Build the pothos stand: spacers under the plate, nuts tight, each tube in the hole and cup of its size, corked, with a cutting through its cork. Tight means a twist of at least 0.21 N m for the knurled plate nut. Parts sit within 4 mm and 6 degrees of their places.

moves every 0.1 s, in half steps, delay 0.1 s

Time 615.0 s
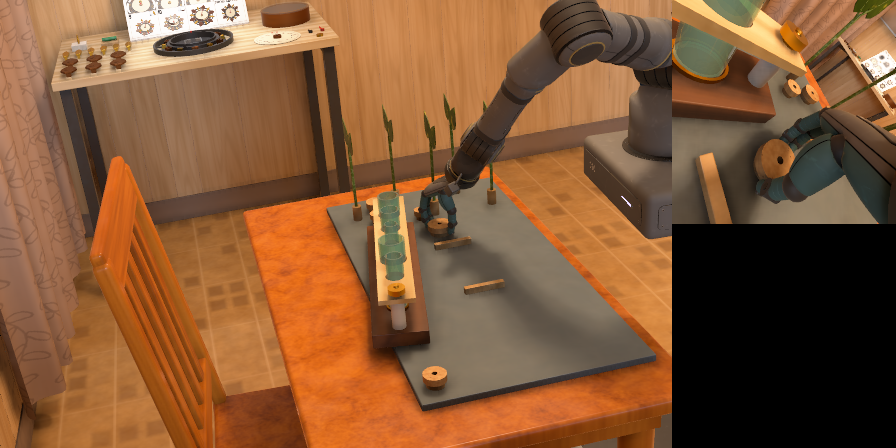C526 R528706660500600500433500575040t513512605i518565606m504564605e579602600

Rt500513498i499490498m500495499
hold
hold
R498494500t501513498
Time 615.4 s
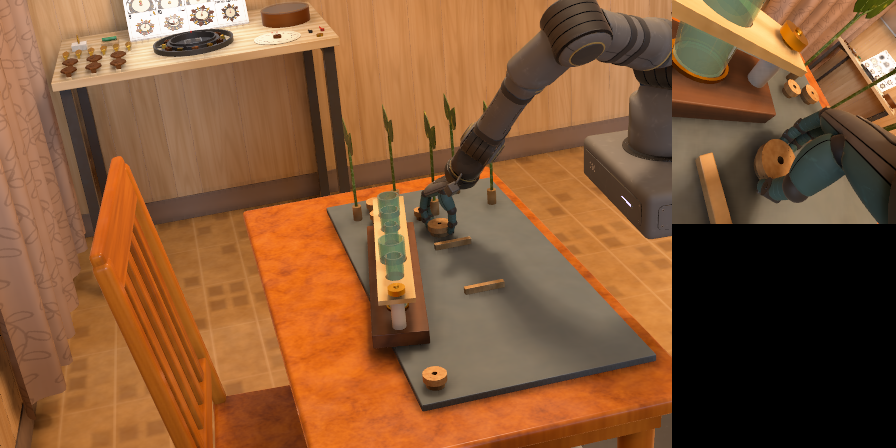C526 R528706660500600500433500575039t512512604i517564605m503563605e579602600

R498490500
R500480500
R504474501
R504470499
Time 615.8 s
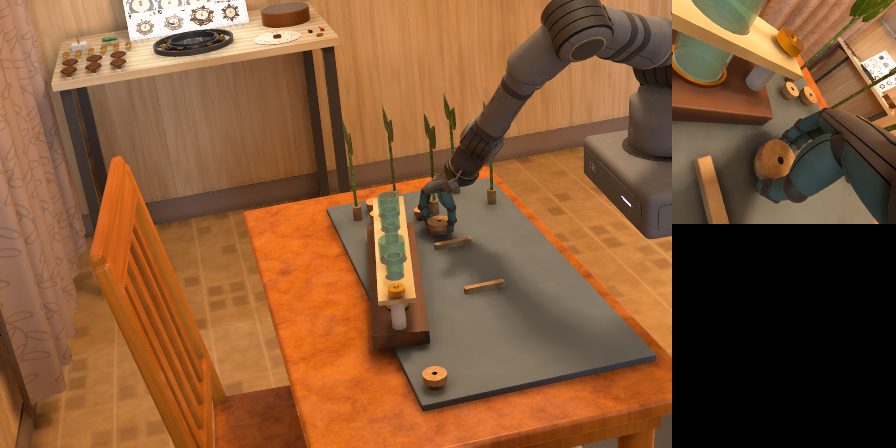C526 R528704660500600500433500575039t512512604i517564605m503563605e579600601

R504470499
R502476498
R500482498
R498490498
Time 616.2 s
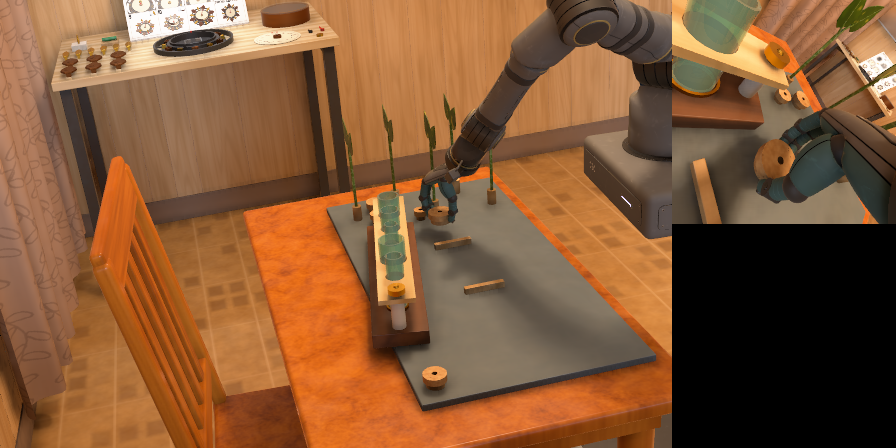C526 R529700660500600500433500575039t512512604i517564605m503563605e582595602

R498494500
hold
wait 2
R500494498
R499486494500498500500
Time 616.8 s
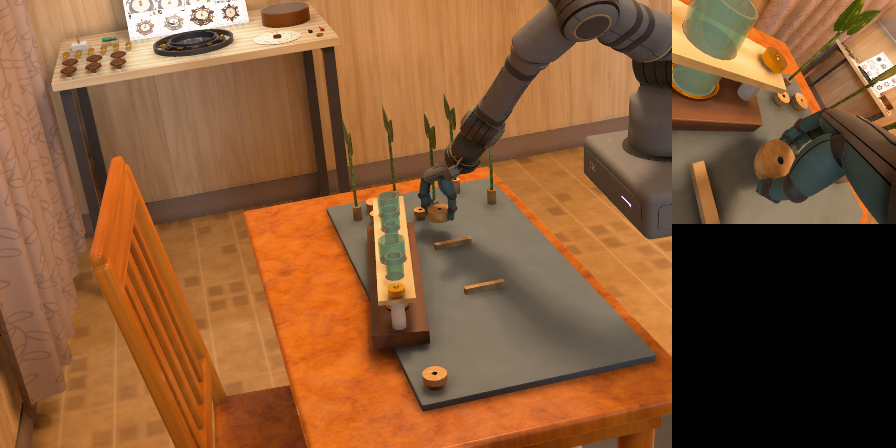C526 R528699659500600500433500575039t512512604i517564605m503563605e582593603

R495470487500496500500
R494458479500494500500
R490444469500492500500
R488436462500490500500
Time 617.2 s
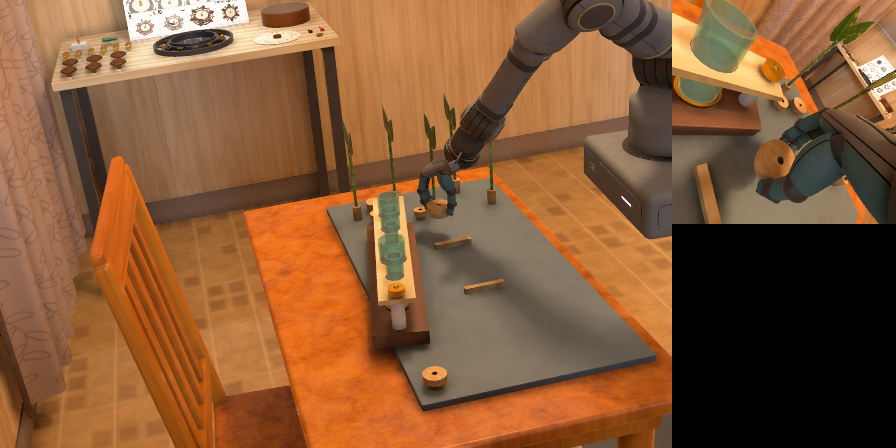C526 R528695657500600500432500573039t512512604i517564605m503563605e585589605

R484432454500488500500
R483434446500486500500
R477442439500484500500
R474450432500482500500
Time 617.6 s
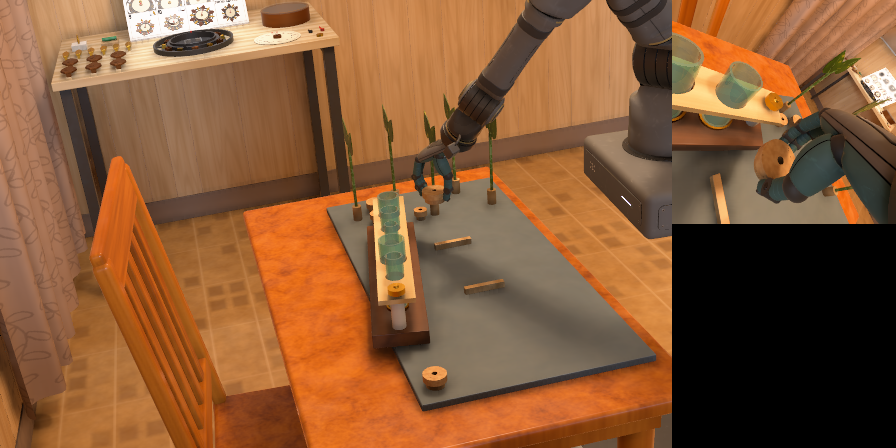C526 R526683650499600500427500569039t512512604i517564605m503563605e593577611

R472458422500480498500e525476521
R471462416500478498500
R472464412500478498500
R469466410498478500500
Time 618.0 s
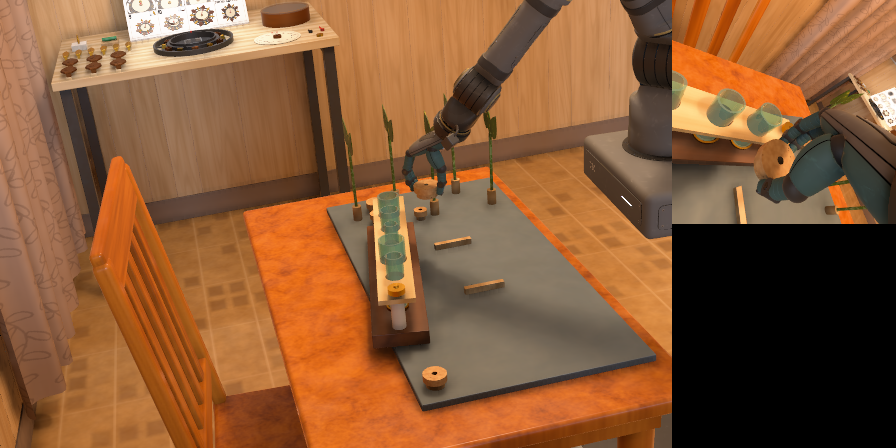C526 R521675637500600500420500560039t512512604i517564605m503563605e598572616

R466472413498480500500
R462480416498480500500
R459490419500480500500
R457498421500480500500
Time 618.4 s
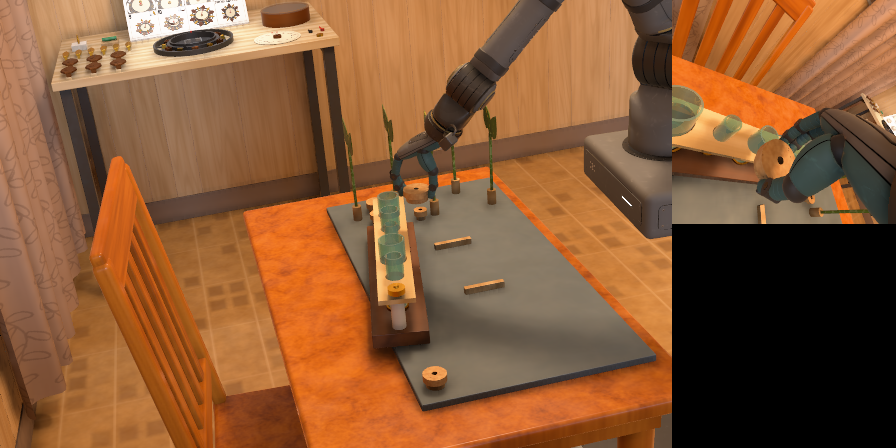C526 R515670621500600500413500549039t512512604i517564605m503563605e598572617

R457506421500480500500
R458512425498480500500
R462514434498482500500e474528475
R469516447498486502500e477526476
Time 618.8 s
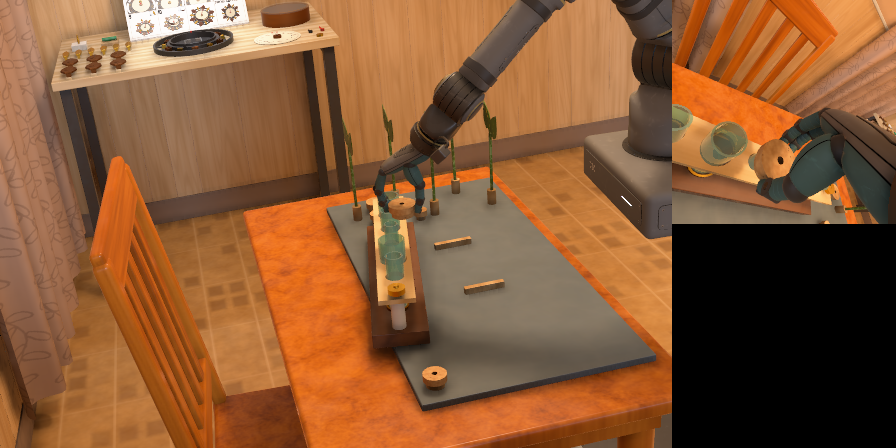C526 R508671607500600500408500538039t512512604i517564605m503563605e593576614

R478514462500490502500e484522481
R487514474e487516488
R491510487e493512493
R495506495e495506495
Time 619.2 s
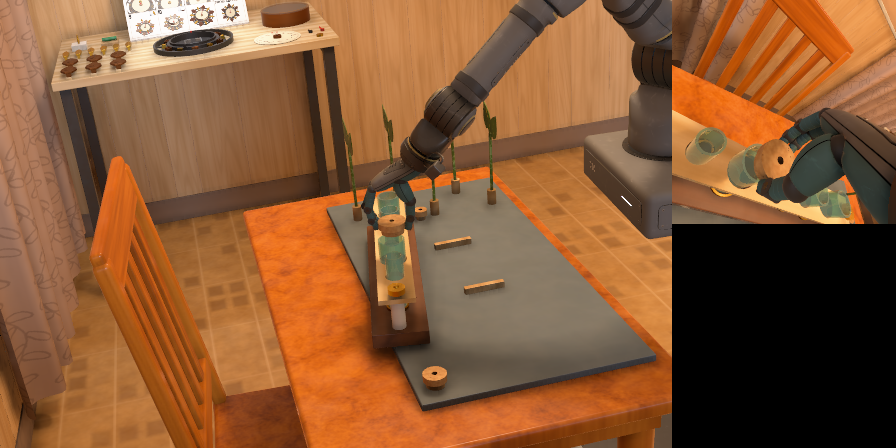C526 R504674599500600501405500532039t512512604i517564605m503563605e590580611

Re498502498
hold
R500500502
hold
